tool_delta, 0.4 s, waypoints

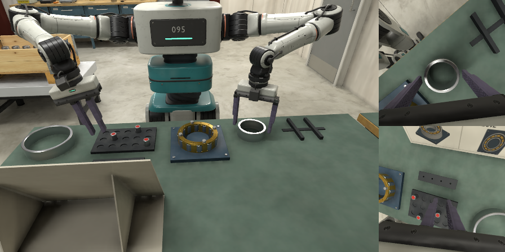R -303 427 645, 21 98 3, -97 21 -14, 26. L 228 500 768, 0 100 0, 89 0 -45, 120. Base. Camera 1405, -1 55 84, 100 2 0

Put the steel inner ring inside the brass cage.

R500500500500500499500 L500500502500499500460 B499500500
